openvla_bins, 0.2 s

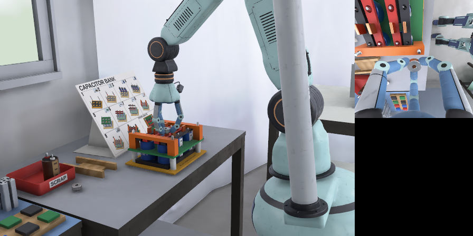R -38 34 1175, 1 97 26, 47 22 -86, 23, tips 0 -19 146, 18 10 146, -16 10 145. Base. Camera 493, -2 -96 -26

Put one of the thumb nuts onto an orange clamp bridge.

139 124 134 127 102 121 14 128 128 128 128 128 128 128 128 128 128 128 128
